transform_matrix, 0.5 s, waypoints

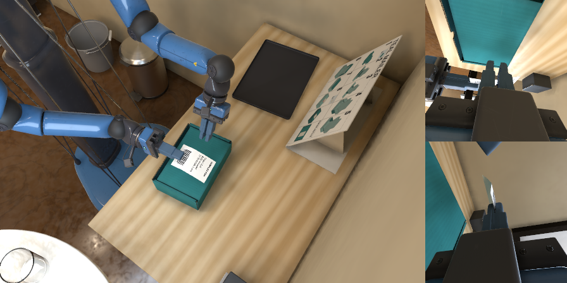R 490 -111 982, 100 -4 1, -1 0 100, 0. L 534 -17 988, -2 -48 -88, 100 -4 0, 10. Base. Camera 814 -454 1912, -24 41 -88, 90 44 -4
right matrix: 0.041 -0.009 0.999 0.490 0.999 0.000 -0.041 -0.111 0.000 1.000 0.009 0.982; gripper: 0.000
left matrix: 0.034 0.999 -0.020 0.534 0.877 -0.040 -0.478 -0.017 -0.479 -0.001 -0.878 0.988; gripper: 0.010
base: 0.000 0.000 0.000

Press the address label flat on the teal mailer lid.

right matrix: 0.039 0.050 0.998 0.470 0.999 -0.002 -0.039 -0.091 0.000 0.999 -0.050 0.951
left matrix: 0.037 0.999 -0.014 0.543 0.925 -0.040 -0.378 -0.037 -0.378 0.001 -0.926 0.983
